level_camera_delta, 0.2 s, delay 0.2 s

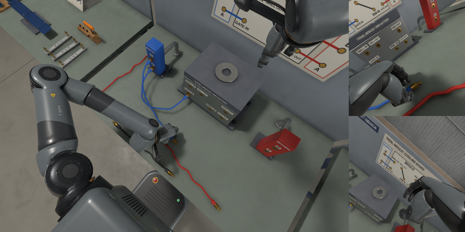R 214 318 266, 0 100 0, 63 0 78, 30, tips 17 24 124, 26 70 125, 6 70 125, -13 40 67. L -15 834 187, 12 99 -5, -76 6 -65, 23, tips 17 -29 123, 25 -68 124, 6 -68 124, -13 -41 67. Base. Camera 871, 0 94 34, 100 0 0

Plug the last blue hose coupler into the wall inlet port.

R500500500500500500501t500500500i500500500m500500500r500500499 L506509501500495500501t500501500i500501500m500502500r500501500 B500500500
